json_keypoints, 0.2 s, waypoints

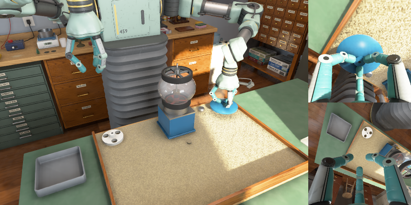R 498 -222 1137, 0 0 -100, -5 100 0, 36, tips 0 -26 147, 22 13 147, -22 13 147. L 436 306 838, 0 0 -100, 96 -28 0, 22, tips 0 19 132, 16 -9 132, -16 -9 132. Base. Camera 1120 -246 1393, -80 26 -55, 33 94 -3
{"right": {"points": [498.1, -221.8, 1257.0, 499.3, -249.7, 1137.0, 496.3, -194.1, 1137.0], "thumb": [0.0, -26.2, 146.7], "index": [22.3, 12.7, 146.6], "middle": [-22.2, 12.8, 146.6]}, "left": {"points": [436.3, 306.1, 957.6, 455.9, 300.5, 837.6, 415.9, 312.0, 837.7], "thumb": [0.0, 18.7, 131.8], "index": [16.5, -9.3, 131.9], "middle": [-16.2, -9.4, 131.6]}, "base": [0.0, 0.0, 0.000]}

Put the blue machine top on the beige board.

{"right": {"points": [497.6, -222.1, 1257.2, 498.9, -250.0, 1137.2, 495.9, -194.1, 1137.2], "index": [22.7, 12.8, 146.7], "middle": [-22.6, 12.9, 146.7]}, "left": {"points": [434.5, 307.0, 934.2, 447.4, 302.8, 814.2, 421.5, 310.7, 814.2], "thumb": [0.0, 10.9, 126.1], "index": [4.5, -2.5, 123.8], "middle": [-5.1, -3.5, 124.5]}, "base": [0.1, -0.2, 0.000]}
